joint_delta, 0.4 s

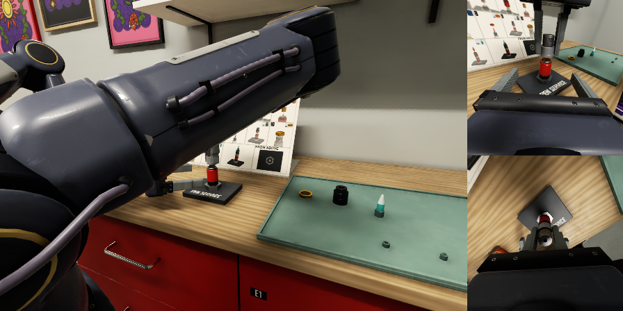R joints 19 64 67 79 -72 91 -91, 541 -99 105, 0 0 -100, -60 -80 0, 29. L joints 3 66 15 120 150 68 -31, 502 -61 64, 73 -68 -9, -68 -73 0, 110. Torso joints 529. Base. Camera 16 -403 288, 87 40 -29, 41 -91 -3

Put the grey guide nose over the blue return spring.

R502503496503497494501471 B500500500
